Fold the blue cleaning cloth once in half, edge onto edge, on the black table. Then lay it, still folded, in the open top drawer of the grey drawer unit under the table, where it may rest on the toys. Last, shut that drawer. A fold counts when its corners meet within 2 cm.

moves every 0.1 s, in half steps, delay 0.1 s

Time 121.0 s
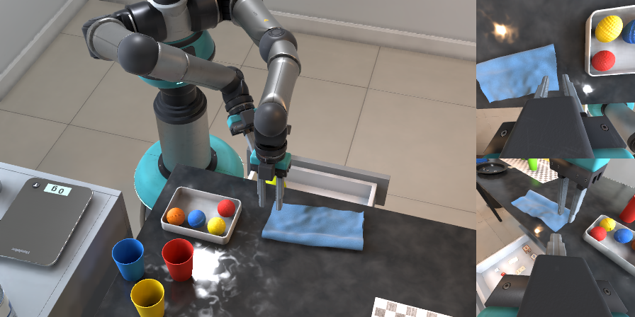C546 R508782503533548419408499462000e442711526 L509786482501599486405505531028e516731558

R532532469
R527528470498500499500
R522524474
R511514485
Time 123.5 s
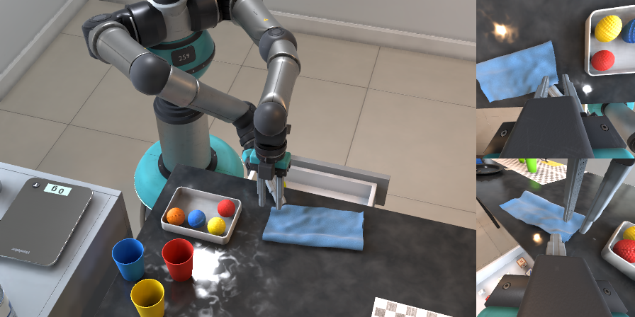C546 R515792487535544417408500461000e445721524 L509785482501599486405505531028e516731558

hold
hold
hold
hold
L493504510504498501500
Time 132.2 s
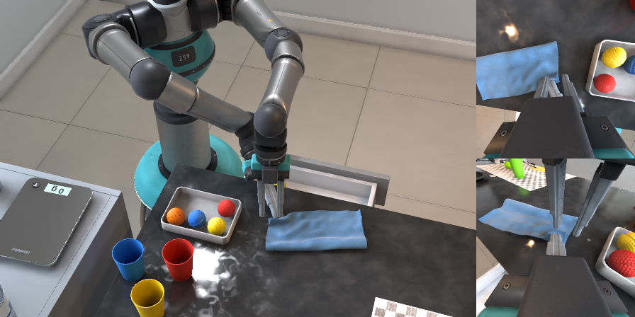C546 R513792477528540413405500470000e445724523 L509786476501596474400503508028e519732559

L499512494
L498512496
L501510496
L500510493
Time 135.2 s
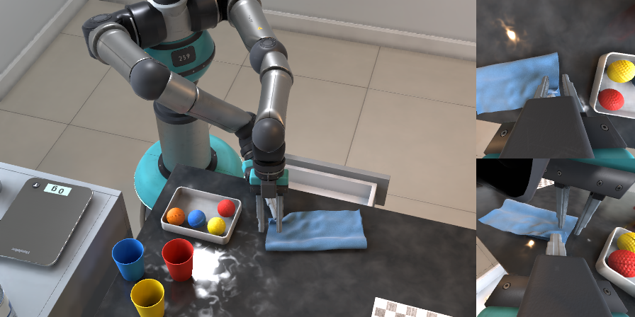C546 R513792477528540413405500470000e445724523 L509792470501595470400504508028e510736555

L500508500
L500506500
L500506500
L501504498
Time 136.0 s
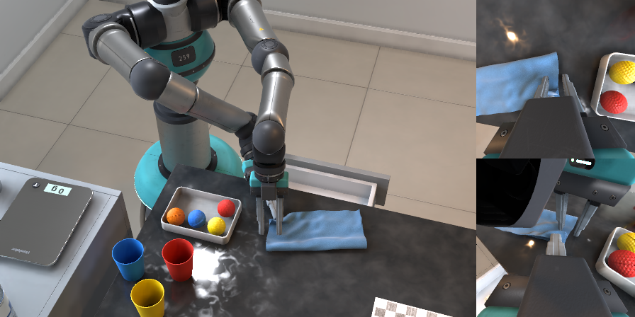C546 R513792477528540413405500470000e445724523 L509793469501595468400504508028e511737555

L500502490494502501500
L500502490494500501500
L499502494496500502500
L500504497
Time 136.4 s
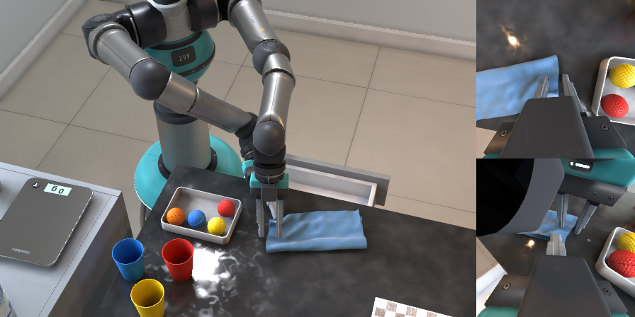C546 R513792477528540412405500470000e445724523 L509793467501593465400504508028e512737556

hold
hold
R498502506
R496498512
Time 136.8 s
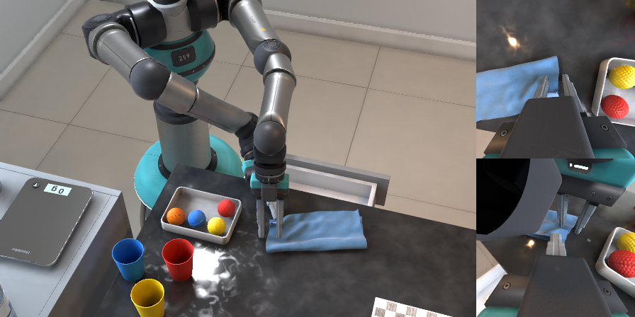C546 R513792477528540412405500470000e445724523 L509793467500593464400503508028e512738556

R493496522
R489494532
R490496535
R490500530
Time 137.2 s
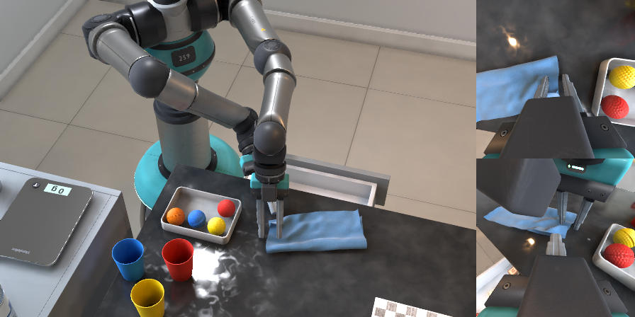C546 R511791482528540413405500469000e444722523 L508793467500593464400503508028e512738556

R494500518
hold
hold
hold
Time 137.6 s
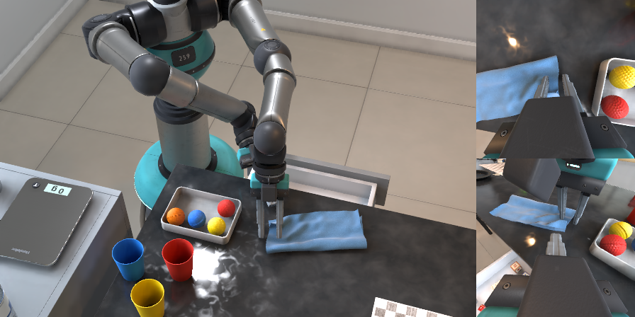C546 R510791486528540413405500469000e445722524 L508793467500593464400503508028e512738556

R495496516 L500492500
R491488536 L499482502
R486480557 L501480506503500500500
R480474572500500500510 L505486511506500499500
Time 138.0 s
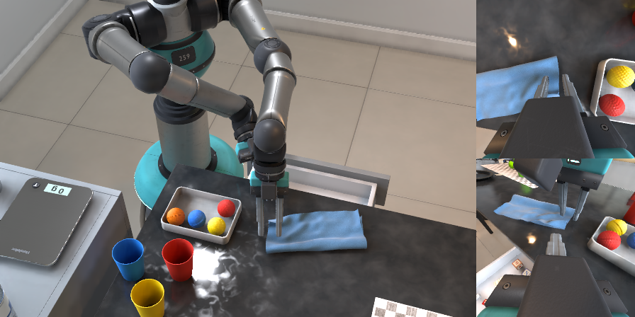C546 R508789491528540413405500470000e445720524 L508791467500593464400503508028e512737556

R466464570503500502508 L503494510
R452456559509500504516
R436448540518500506500
R422442525523500509516
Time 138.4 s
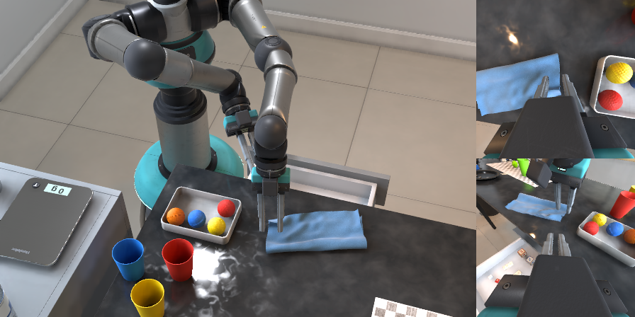C546 R500781506528545415405500469015e443713526 L509790468500594466400503508028e513736556

R414440509523500509500
R414444499524502508511
R421456487527502510500
R428464480533500512512
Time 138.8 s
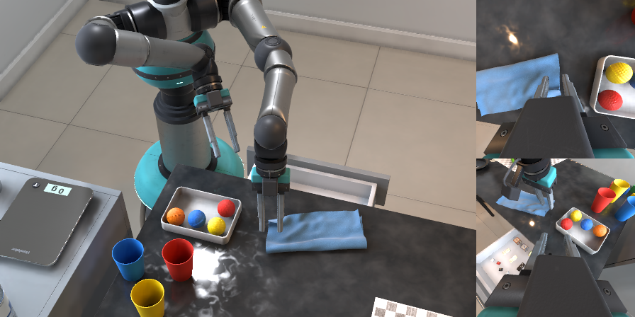C546 R482768508524561425405500469036e420700524 L509790468500594466400503508028e513736556

R430468471536500512500
R426468463535500513512
R423468456535500513500
R423468456533500512511e418518517
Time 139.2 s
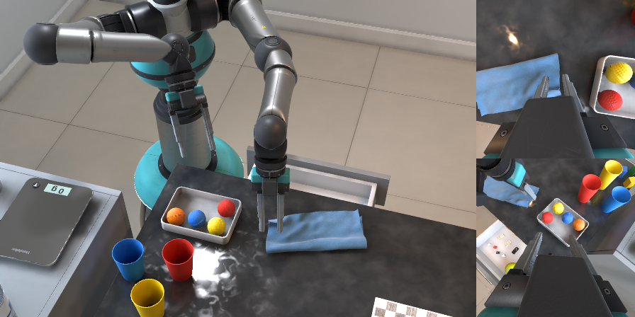C546 R466761501518581444405500469056e393700525 L509790468500594466400503508028e513736556

R420468457533500512500e437518516
R420466457535498513511e456516510
R423468459533498512500
R428470462531500512505
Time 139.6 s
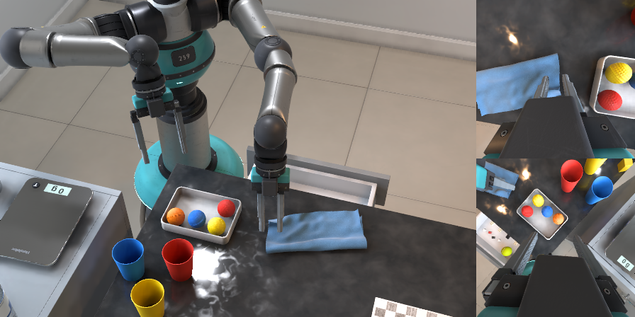C546 R449754492512594467405501468076e378704528 L509790468500594466400503508028e513735556

R442476470525500510500
R461482479517500507500
R481492489
hold
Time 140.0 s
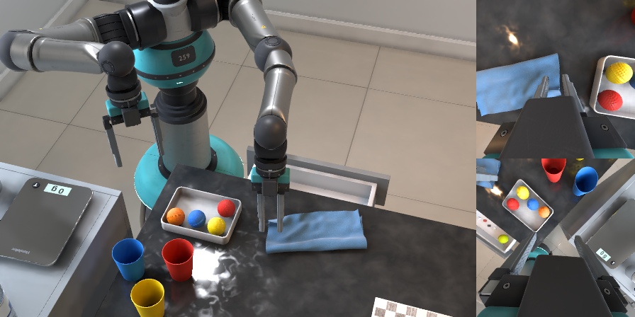C546 R438749486507598483405501468080e376706528 L509790468500594466400503508028e513735556

hold
hold
R500500500 L500506500501500498500
L497514500
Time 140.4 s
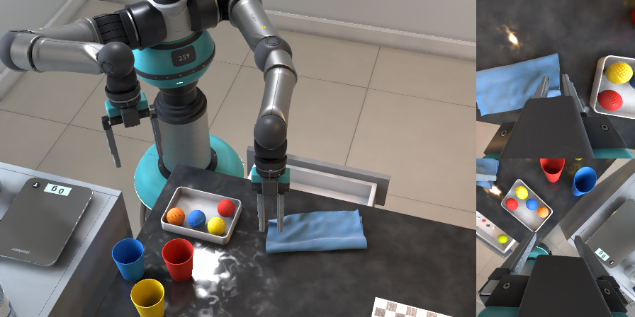C546 R438750486506598483405500468080e377706528 L509790468500594466400503508028e513735556

L497520500500500497500
L500520500
L502516501
L500510500
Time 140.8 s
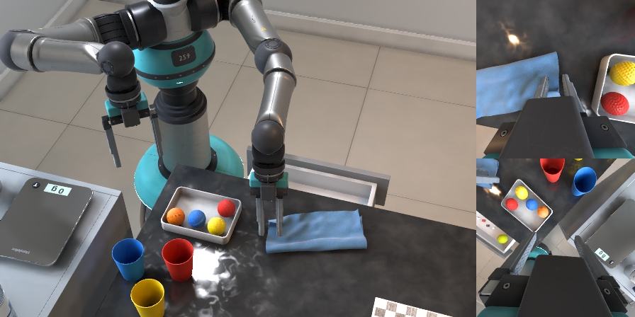C546 R438750486506598483405500468080e377706528 L509793468502594466400505508028e513737556

hold
hold
L500510500503500500487
hold
L500508500
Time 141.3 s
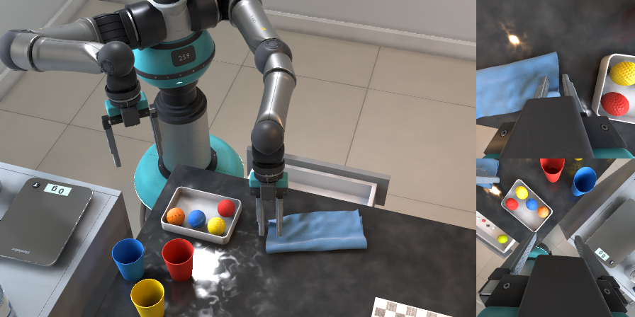C546 R438749486506598483405500468080e377706528 L509793468502594466400505508026e512737556

hold
L499508502
hold
L499508502500500503492
L499508502500500503492
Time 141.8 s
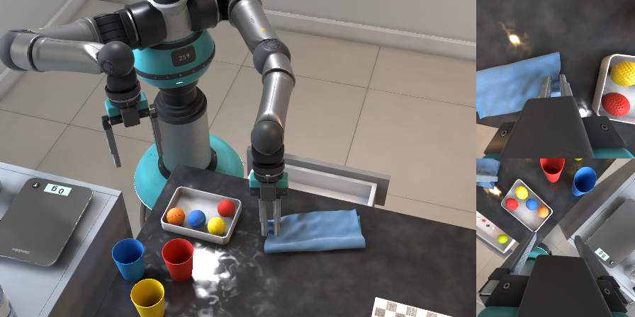C546 R438750486506598483405500468080e377706528 L509793468503594466401506508016e512737556

L499508502502500501493
L499510502503500500495
L500510503502500501495
hold
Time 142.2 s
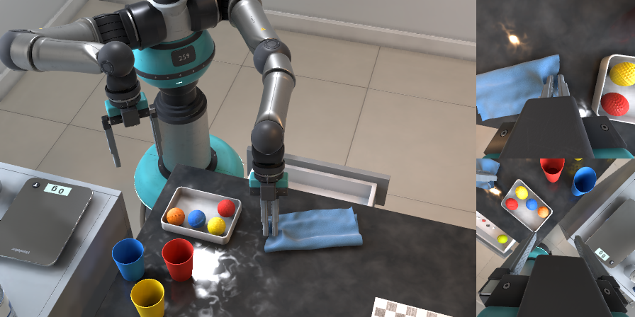C546 R438750486506598483405500468080e377706528 L509793468502594466400505508009e512737556

hold
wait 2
L499506502
hold
L499504502501500498500
